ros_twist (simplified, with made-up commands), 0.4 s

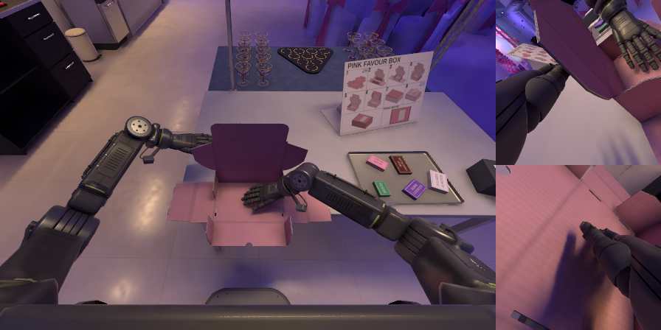R 429 -71 774, 1 -5 -100, 9 100 -4, 25, tips 47 87 63, 22 120 81, 4 130 85, -15 122 82, -33 103 72. L 551 169 890, 6 -30 -95, -17 94 -31, 24, tips 44 -88 63, 23 -120 81, 3 -129 86, -15 -122 82, -34 -103 71. Base. Head 0 53. Camera 126 1 1414, 60 0 -80, 0 -100 0

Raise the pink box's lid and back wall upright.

right_twist: {linear: {x: 0.000, y: 0.000, z: 0.000}, angular: {x: -0.01, y: 0.01, z: 0.00}}
right_gripper: {position: 0.010}
right_thumb: {thumb_x: 0.000, thumb_y: 0.000, thumb_z: 0.000}
right_index: {index_x: 0.000, index_y: 0.000, index_z: 0.000}
right_middle: {middle_x: 0.000, middle_y: 0.000, middle_z: 0.000}
right_ring: {ring_x: 0.000, ring_y: 0.000, ring_z: 0.000}
right_little: {little_x: 0.000, little_y: 0.000, little_z: 0.000}
left_twist: {linear: {x: -0.001, y: -0.001, z: 0.001}, angular: {x: 0.00, y: 0.00, z: 0.00}}
left_gripper: {position: 0.025}
left_thumb: {thumb_x: 0.003, thumb_y: 0.002, thumb_z: -0.001}
left_index: {index_x: 0.000, index_y: 0.000, index_z: 0.000}
left_middle: {middle_x: 0.000, middle_y: 0.000, middle_z: 0.000}
left_ring: {ring_x: 0.000, ring_y: 0.000, ring_z: 0.000}
left_little: {little_x: 0.000, little_y: 0.000, little_z: 0.000}
cmd_vel: {linear: {x: 0.000, y: 0.000}, angular: {z: 0.000}}
head: {pan: 0.00, tilt: 0.00}
